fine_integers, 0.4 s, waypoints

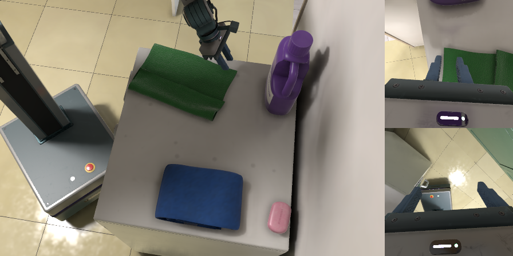R 725 -239 1084, 0 0 -100, 0 -100 0, 110. L 410 605 903, 42 25 -87, 52 -86 0, 28. Camera 902 110 1922, -33 24 -91, 59 81 0
72464,-23876,108448,31390,8,-31,11000,40998,60536,90308,-28074,-7791,-7395,2828

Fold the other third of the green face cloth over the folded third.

72423,-23929,108461,31399,2,-18,11000,41762,61051,87021,-28100,-7615,-7521,2828
